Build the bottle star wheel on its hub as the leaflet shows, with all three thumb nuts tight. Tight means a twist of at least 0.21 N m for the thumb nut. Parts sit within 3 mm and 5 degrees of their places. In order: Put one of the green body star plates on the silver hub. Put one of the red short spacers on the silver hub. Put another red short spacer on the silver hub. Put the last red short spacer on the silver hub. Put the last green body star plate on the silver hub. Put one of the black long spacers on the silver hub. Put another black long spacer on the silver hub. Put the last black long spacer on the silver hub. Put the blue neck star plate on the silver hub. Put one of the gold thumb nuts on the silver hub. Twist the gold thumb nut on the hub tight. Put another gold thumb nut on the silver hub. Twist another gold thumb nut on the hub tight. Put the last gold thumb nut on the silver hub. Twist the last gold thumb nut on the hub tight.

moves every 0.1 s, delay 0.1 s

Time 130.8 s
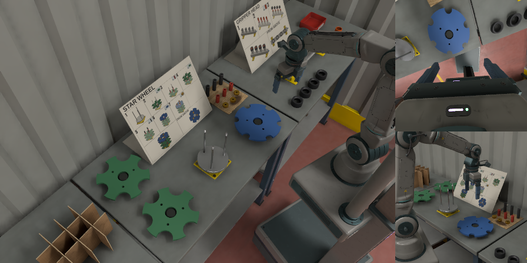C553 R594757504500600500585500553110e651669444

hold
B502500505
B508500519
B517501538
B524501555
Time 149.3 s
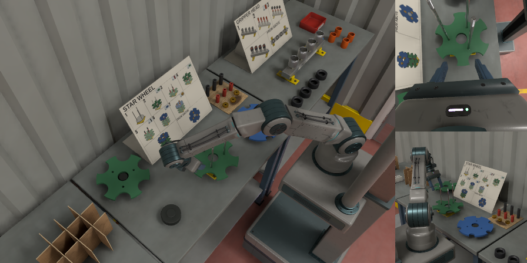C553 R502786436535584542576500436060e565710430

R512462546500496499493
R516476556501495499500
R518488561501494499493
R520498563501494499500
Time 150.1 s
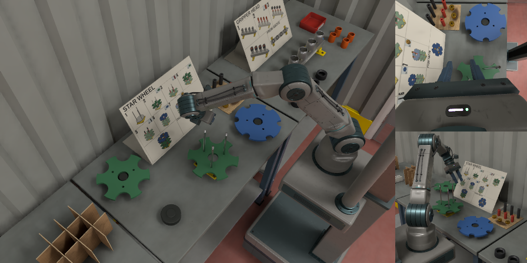C553 R515774482529582549586500449042e580692448

R520518561501492500500e510494524
R519520559501492500500
R519522558501492500500
R519523558501492500500
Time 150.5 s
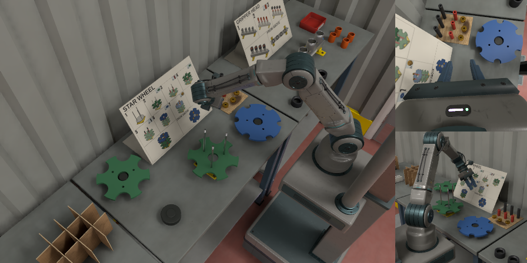C553 R523782507524582553591500459042e583690457

R519524558501492500500
R519526557500493500500
R518528556500494500500
R518529555501496500500
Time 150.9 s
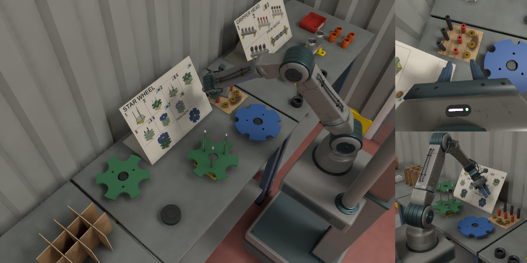C553 R530793531518581555595500469042e582693467

R517530550501497500500
R513528539
R509523526
R504513513
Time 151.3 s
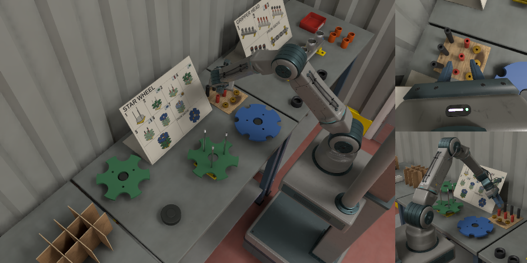C553 R536805550516581557596500472042e578700476

hold
R500500500
hold
R500502501
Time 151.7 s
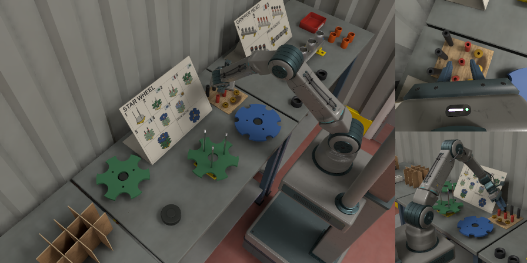C553 R537807552516581557596500472042e578701476

R501510503e498506506
R503520506
R503524508
R502521508
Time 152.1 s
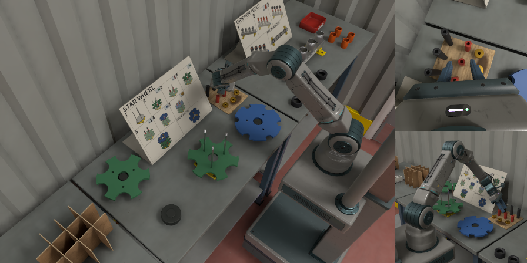C553 R538813554516581557596500472042e576705479

R502519506
R502516505
R501510503
hold
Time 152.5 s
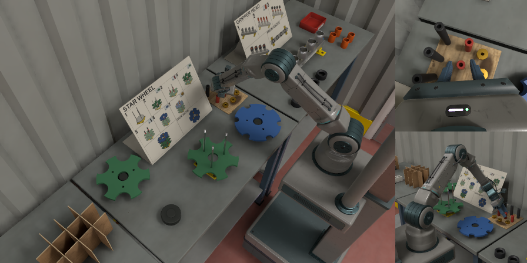C553 R538820556516581557596500472042e573709481

hold
hold
R500500500500500500460
R500500500500500500460
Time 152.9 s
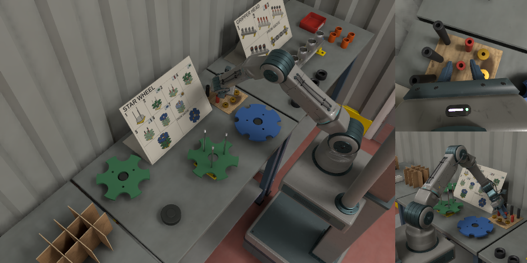C553 R538820556516581557596500472031e573709481

R500500500500500500469
hold
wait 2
R500487500
R500474498
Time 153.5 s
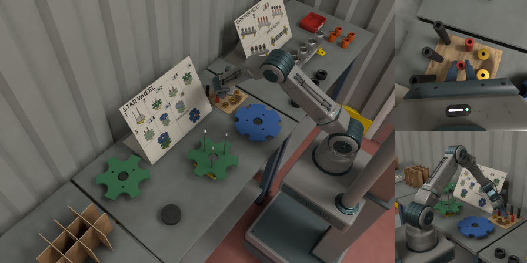C553 R538819556516581557596500472018e573708480

R500468491500499500500
R500470481
R497469465500495499500
R496467452500492500500
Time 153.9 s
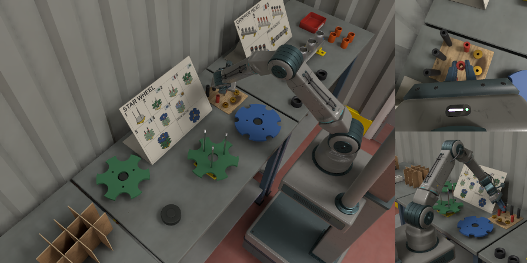C553 R538806549515581557597500475018e579698474

R496467444500489500500e526466468
R495469443500487500500
R495470443499485499500
R495471441499484499500
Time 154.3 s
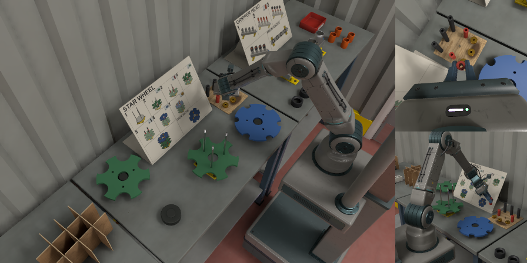C553 R536792525503581559600500494018e591685461

R495472441500484500500
R494473440500484500500
R494473440500484500500
R494474439499484500500
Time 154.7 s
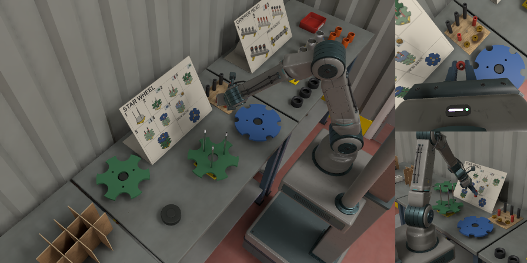C553 R534781500489580559598500517018e605676451

R495475439499486499500
R494476439500487499500
R494479440500489500500
R495483443500492500500
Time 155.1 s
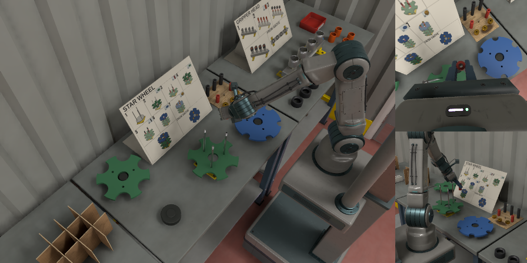C553 R532771475479581555593500536018e616672445

R497491456
R498499470
R499503485
hold
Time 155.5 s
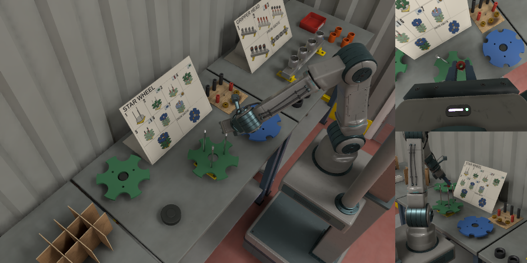C553 R531769461477581555592500539018e616672442

hold
hold
hold
R500502500
R500505500
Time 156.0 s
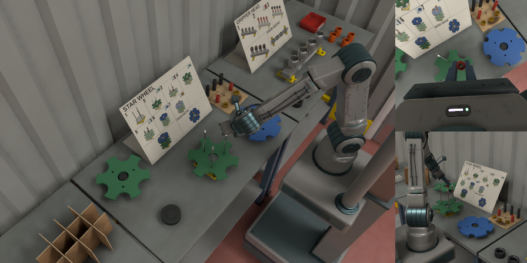C553 R531769461477581554592500539018e616672442

R500506500
R500506500
R500506500
R500509500
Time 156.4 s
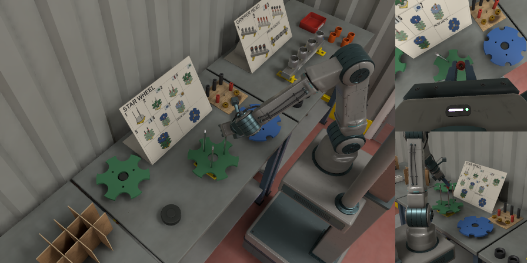C553 R531772460477581554592500539018e615672442

R500518500
R500528500
R500537500
R500543500
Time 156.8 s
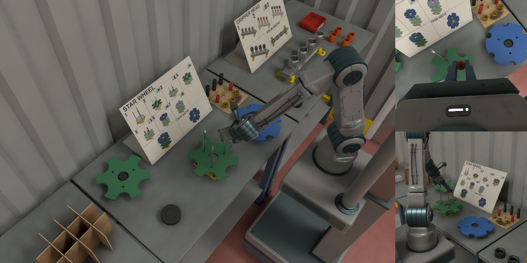C553 R531782460477581555592500538018e608675441

R500545500
R501545500
R501542500
R500538500
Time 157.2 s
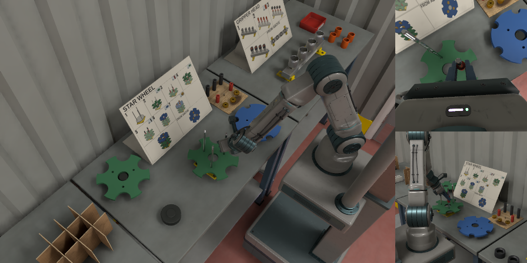C553 R531801461477581555592500539018e595682438

R500528500
R501518500
R501508500
hold
